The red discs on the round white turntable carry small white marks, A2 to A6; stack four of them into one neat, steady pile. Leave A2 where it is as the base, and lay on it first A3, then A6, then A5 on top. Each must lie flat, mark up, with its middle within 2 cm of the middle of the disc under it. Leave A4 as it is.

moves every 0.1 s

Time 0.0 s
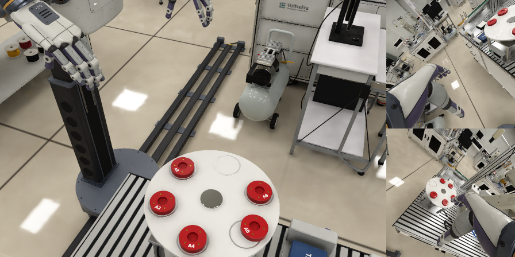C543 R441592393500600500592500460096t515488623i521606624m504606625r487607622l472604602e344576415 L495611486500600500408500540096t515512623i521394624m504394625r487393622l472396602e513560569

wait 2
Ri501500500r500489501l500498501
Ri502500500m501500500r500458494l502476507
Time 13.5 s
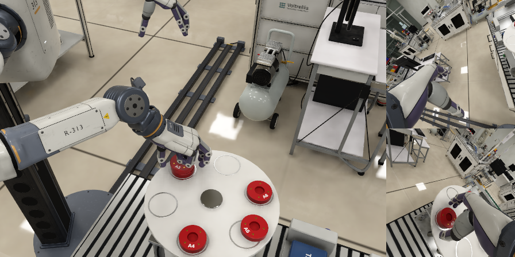C543 R493650385500600500600500509076t515501624i524592625m506592625r490540561l478540555e404593331 L479611467500600500400500491096t515512623i521394624m504394625r487393622l472396602e455560548

Rr500500502
Rr500500502l501499502
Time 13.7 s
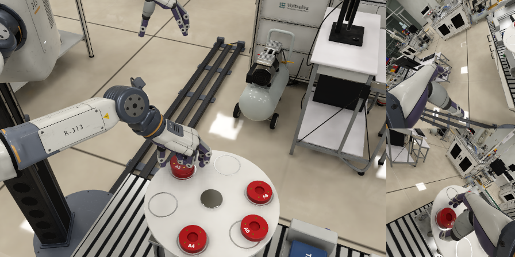C543 R493650386500600500600500509076t515501624i524592625m506592625r490540563l479539558e404593331 L479611467500600500400500491096t515512623i521394624m504394625r487393622l472396602e455560548

Rr500500502l500500502
Rr500500502
Rr500500502
hold
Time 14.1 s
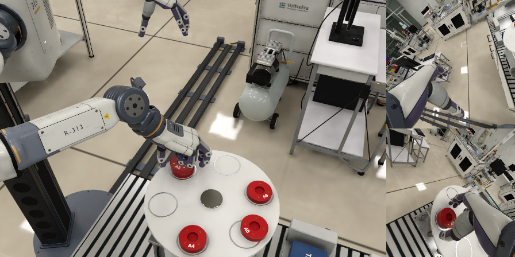C543 R493650385500600500600500509076t515501624i524592625m506592625r490540565l478539560e404593331 L479611467500600500400500491096t515512623i521394624m504394625r487393622l472396602e455560548

R500499500r500500501
R501496500
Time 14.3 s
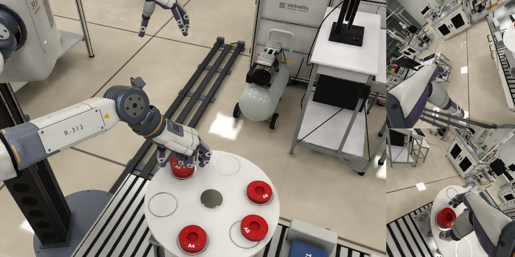C543 R493650385500600500600500509076t515501624i524592625m506592625r490540566l478539560e404593331 L479611467500600500400500491096t515512623i521394624m504394625r487393622l472396602e455560548

R502492499
R504487499
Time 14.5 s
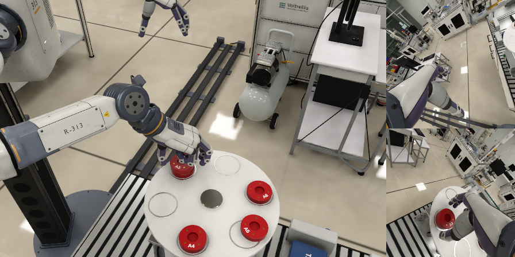C543 R493648385500600500600500509076t515501624i524592625m506592625r490540566l478539560e404593331 L479611467500600500400500491096t515512623i521394624m504394625r487393622l472396602e455560548

R506484498
R509483497
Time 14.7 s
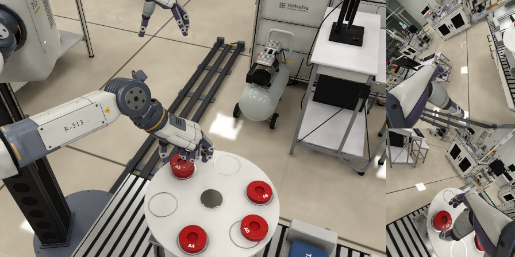C543 R495645385500600500600500509076t515501624i524592625m506592625r490540566l478539560e405594331 L479611467500600500400500491096t515512623i521394624m504394625r487393622l472396602e455560548

R511484495
R516485493
